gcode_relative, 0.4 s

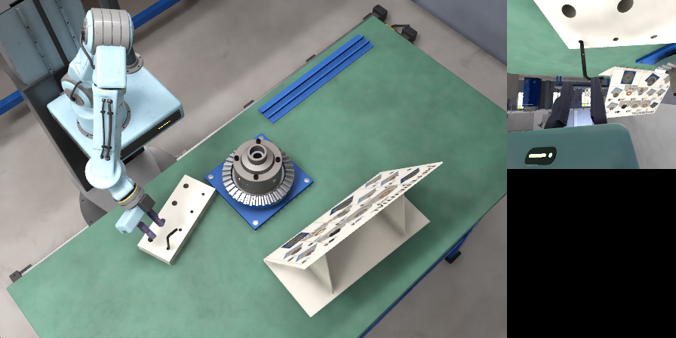R 528 -110 111, 64 16 -76, -39 91 -14, 28. Base. Camera 1176 -290 1453, -39 30 -87, 66 75 -4

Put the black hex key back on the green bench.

G91 G1 X-0.2 Y2.3 Z-6.4 A4.2 B-3.4 C-7.2 S28.0
